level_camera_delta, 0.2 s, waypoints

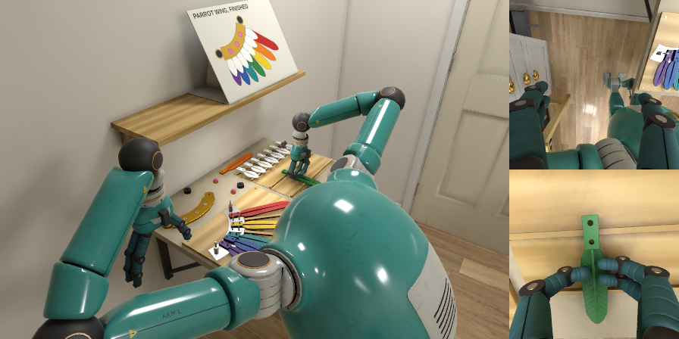R 156 763 1164, -3 100 1, 61 1 80, 9, tips 0 -14 129, 12 12 130, -12 13 130. L -203 539 530, 0 100 0, 58 0 82, 126, tips 0 75 145, 12 -74 147, -12 -74 147. Base. Camera 774, -1 53 85, 100 2 0

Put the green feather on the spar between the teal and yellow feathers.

R500503500500500500501t500500500i500500500m500501502 L500500500 B500500500
